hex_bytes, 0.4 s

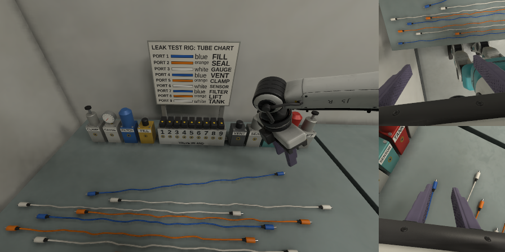R 302 385 339, 50 86 9, 24 -4 -97, 40. L -271 81 100, 0 100 0, 100 0 0, 128. Base. Head 0 38. Camera 516, 0 62 79, 100 0 0

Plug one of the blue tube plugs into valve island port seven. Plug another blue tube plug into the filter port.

8D97859AA77F879971AF9800800800800800800000800800800800800
